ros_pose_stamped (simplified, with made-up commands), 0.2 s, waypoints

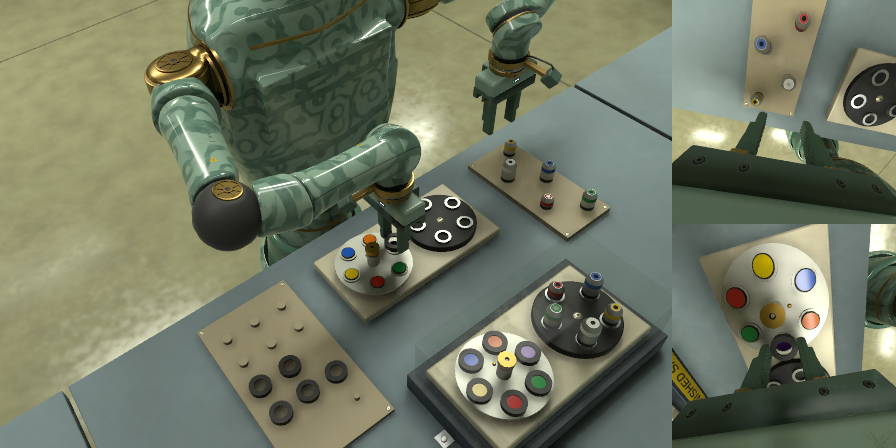R 367 -41 913, 0 0 -100, -100 0 0, 36. L 317 261 985, -1 0 -100, 0 -100 0, 47. Camera 936 -494 1764, -58 34 -74, 58 81 -8
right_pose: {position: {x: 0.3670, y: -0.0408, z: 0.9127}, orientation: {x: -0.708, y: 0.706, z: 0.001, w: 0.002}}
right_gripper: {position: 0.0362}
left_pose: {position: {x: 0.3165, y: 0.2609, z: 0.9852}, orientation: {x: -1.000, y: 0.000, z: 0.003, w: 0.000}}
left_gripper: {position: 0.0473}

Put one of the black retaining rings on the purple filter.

right_pose: {position: {x: 0.3675, y: -0.0407, z: 0.9103}, orientation: {x: -0.708, y: 0.706, z: 0.001, w: 0.002}}
right_gripper: {position: 0.0300}
left_pose: {position: {x: 0.3165, y: 0.2608, z: 0.9852}, orientation: {x: -1.000, y: 0.000, z: 0.003, w: 0.000}}
